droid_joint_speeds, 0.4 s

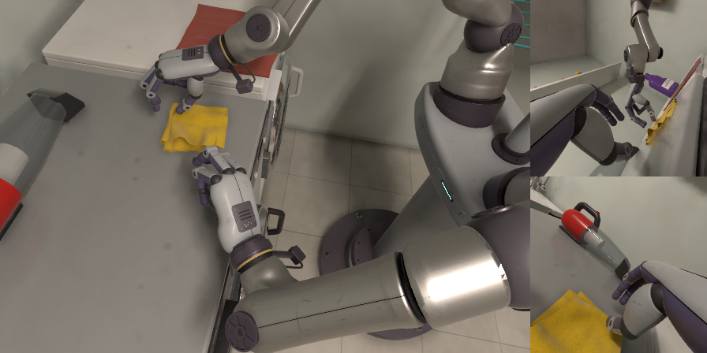R joints -8 50 94 -141 29 132, 732 -87 41, 37 0 -93, 93 -1 37, 30, tips 16 28 137, 25 75 138, 5 75 138, -11 31 88. L joints 14 57 68 88 75 -154, 654 111 66, 57 -70 -44, 4 56 -83, 40, tips 17 -23 137, 25 -80 138, 5 -80 138, -11 -31 88. Camera 607 453 574, -9 -55 -83, -100 8 5

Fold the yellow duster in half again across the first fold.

[-0.01, 0.10, -0.04, -0.05, 0.05, 0.07, 0.71, 0.000, 0.000, 0.000, 0.000, 0.000, 0.000, 0.000, 0.000, 0.000, 0.000, 0.000, 0.000, 0.00, 0.00, 0.00, 0.00, 0.00, 0.00, 0.62, 0.000, 0.000, 0.000, 0.000, 0.000, 0.000, 0.000, 0.000, 0.000, 0.000, 0.000, 0.000]
